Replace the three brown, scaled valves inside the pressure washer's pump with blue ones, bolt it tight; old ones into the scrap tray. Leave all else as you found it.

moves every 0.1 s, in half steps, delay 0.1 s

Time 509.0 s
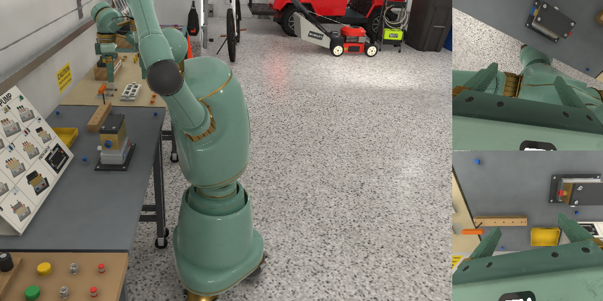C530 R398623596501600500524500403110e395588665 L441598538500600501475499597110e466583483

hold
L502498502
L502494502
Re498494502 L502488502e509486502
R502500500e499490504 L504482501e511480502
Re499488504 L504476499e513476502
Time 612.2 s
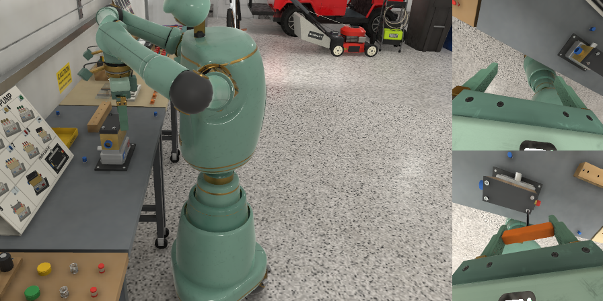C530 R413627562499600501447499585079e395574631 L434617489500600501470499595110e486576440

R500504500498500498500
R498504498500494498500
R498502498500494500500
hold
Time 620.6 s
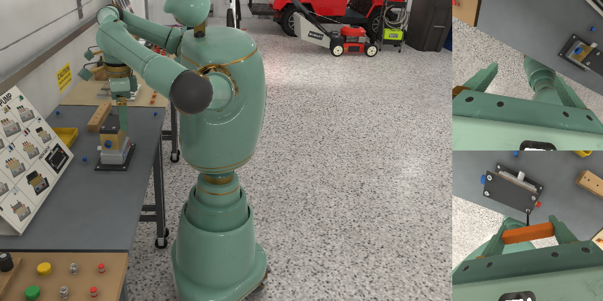C530 R413627562499600499437500578079e395574632 L434617489500600501470499595110e486576440

R500504502502490498500
R502504502502492500500
hold
hold
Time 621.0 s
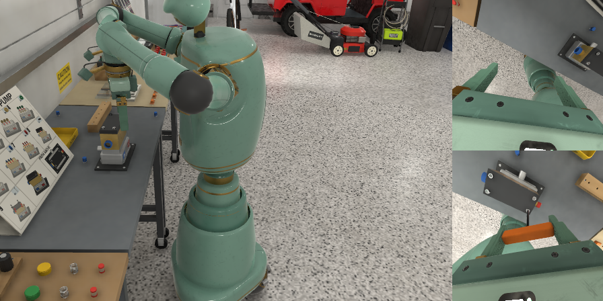C530 R413627562499600500434500575079e395574632 L434617489500600501470499595110e486576440

hold
R503504504500494500500
R503504504500488500500
R503504504
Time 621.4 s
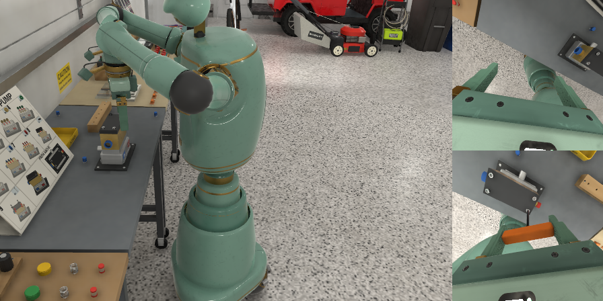C530 R413627562499600499432500574079e395574632 L434617489500600501470499595110e486576440

hold
hold
R503504504502494498500
R502504502502488498500
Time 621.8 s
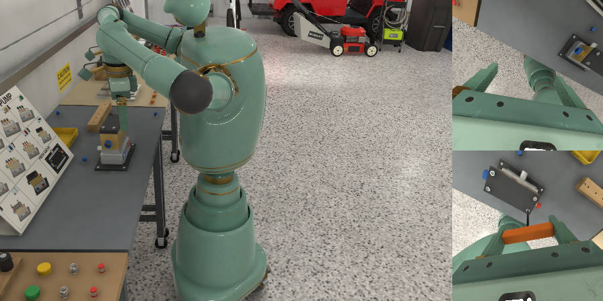C530 R413627562499600499430500571079e395574633 L434617489500600501470499595110e486576440

hold
hold
R503504504502492500500
R503504504502488500500
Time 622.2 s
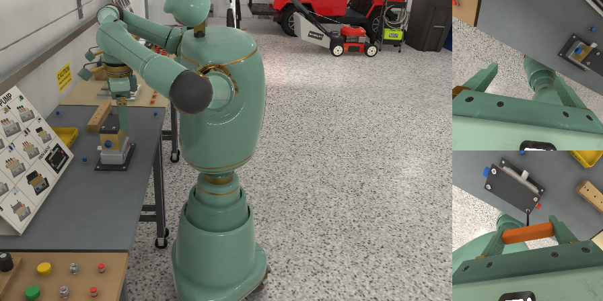C530 R413627562499600499426500568079e395574633 L434617489500600501470499595110e486576440

R503504504502492498500
hold
hold
R503504504502492500500
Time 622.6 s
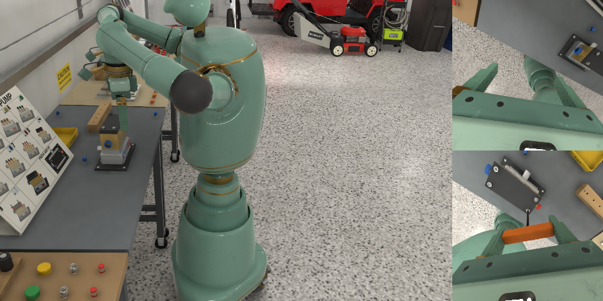C530 R413627562499600499423500564079e396574633 L434617489500600501470499595110e486576440

R502504502502488500500
hold
hold
R503504504502492498500
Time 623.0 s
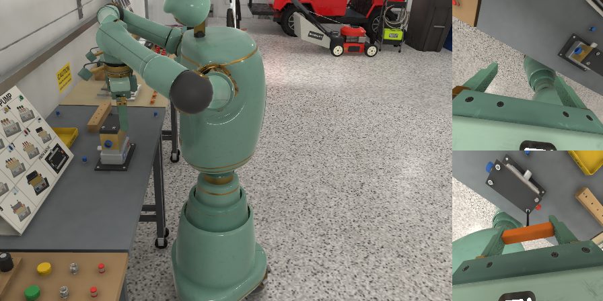C530 R413627562499600499420500560079e396573633 L434617489500600501470499595110e486576440

R501504504502488498500
R503504504502492500500
hold
hold
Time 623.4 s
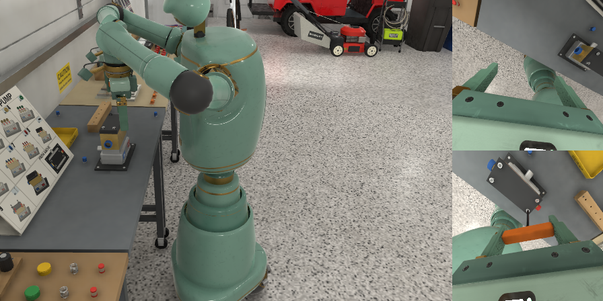C530 R413627562499600499417500555079e396573633 L434617489500600501470499595110e486576440

hold
R501504504502494498500
R501504504502488498500
hold
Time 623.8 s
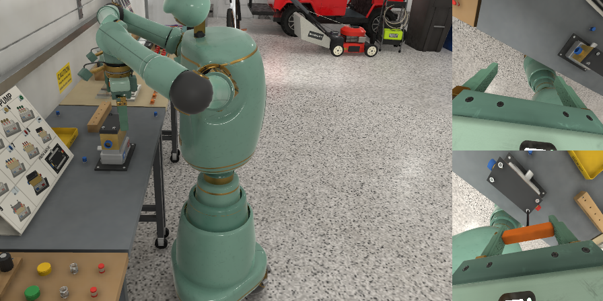C530 R413627562499600499416500554079e396573633 L434617489500600501470499595110e486576440

hold
R503504504502492500500
R503504504502488500500
R503504504502492500500
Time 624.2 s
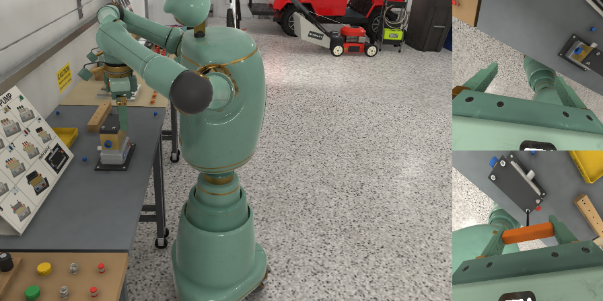C530 R413627562500600499413500549079e396573633 L434617489500600501470499595110e486576440

hold
hold
R502504502504494499500
R502504502504490499500
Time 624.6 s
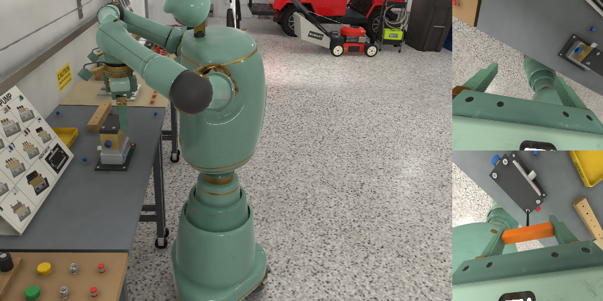C530 R413627562499600499411500546079e396573633 L434617489500600501470499595110e486576440

R503504504502492500500
hold
hold
hold
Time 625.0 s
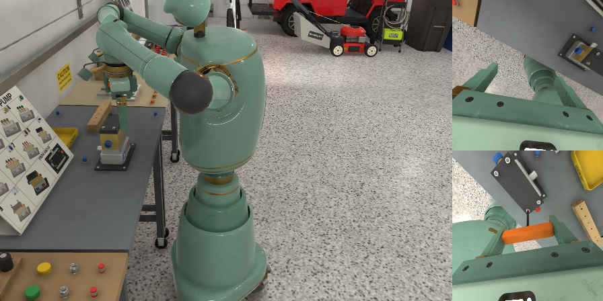C530 R413627562499600499409500541079e396573633 L434617489500600501470499595110e486576440

R502504502502494498500
R502504502502490498500
R504504501502492500500
hold
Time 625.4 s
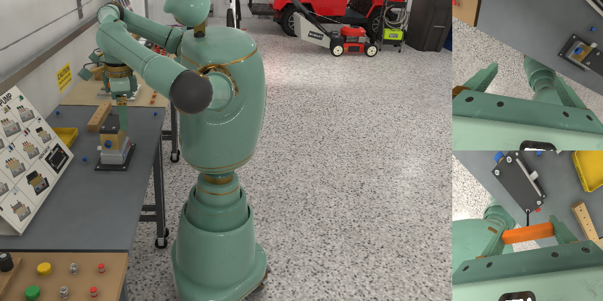C530 R413626562500600499407500538079e396573633 L434617489500600501470499595110e486576440

hold
hold
R502504502502494498500
R502504502502490498500
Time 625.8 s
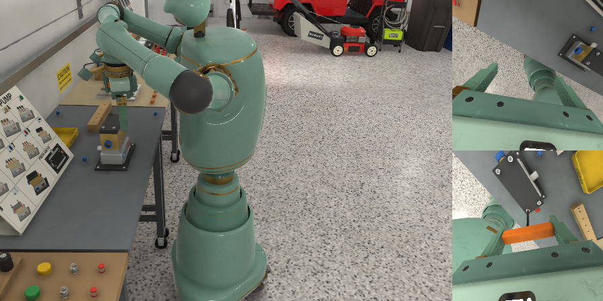C530 R413626562499600499407499536079e396572632 L434617489500600501470499595110e486576440

R502504502502492498500
hold
hold
R501504504500494498500
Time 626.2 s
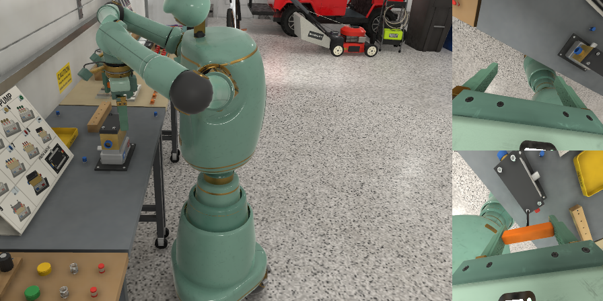C530 R413626562499600500405499531079e396572632 L434617489500600501470499595110e486576440

R501504504500488498500
hold
hold
R502504502502494500500
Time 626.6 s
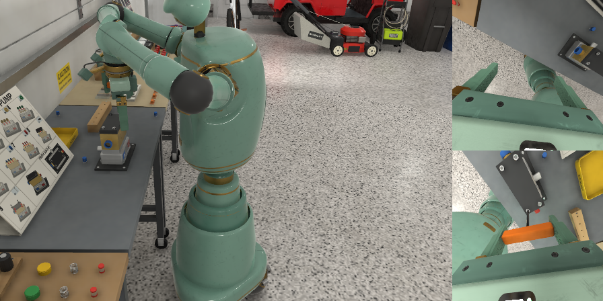C530 R413626562500600499404500527079e396572633 L434617489500600501470499595110e486576440

R503504504502488500500
hold
hold
R502498502
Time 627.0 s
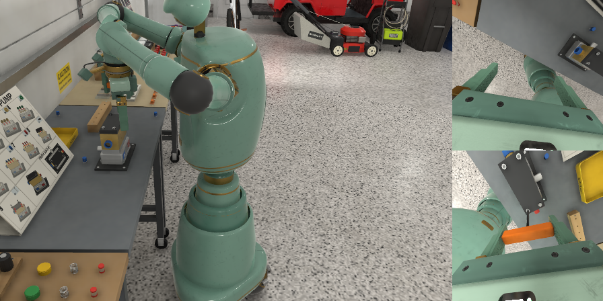C530 R413626562500600499402500522079e396572633 L434617488500600501470499595110e486576440

R502492502
R502486502
R504482501
R504480497500504500500
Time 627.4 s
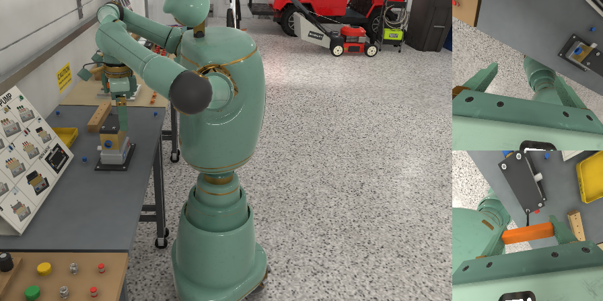C530 R413626562500600499402500521079e396572633 L434617488500600501470499595110e486576440

R502490489500510500500
R502498477500518500500
R504500467500526500500
R505498462500530500500
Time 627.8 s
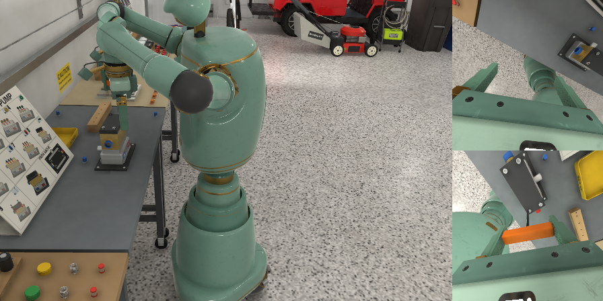C530 R414624560500600500404500529079e397571630 L434617489500600501470499595110e486576440

R505498462500530502500
R503498463498532502500
R501498463498532500500
R501500461500532500500
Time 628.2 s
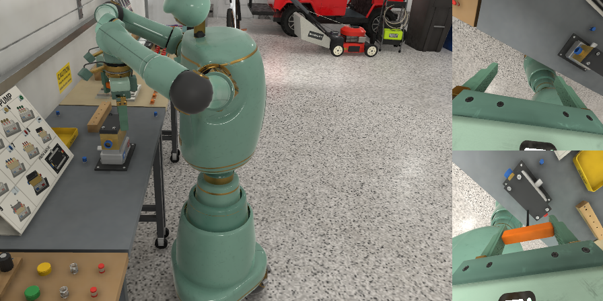C530 R414624551500600500414500551079e397571622 L434617489500600501470499595110e486576440

R501502461500532500500
R501502463498530500500
R499502464498530500500
R499502464500530500500
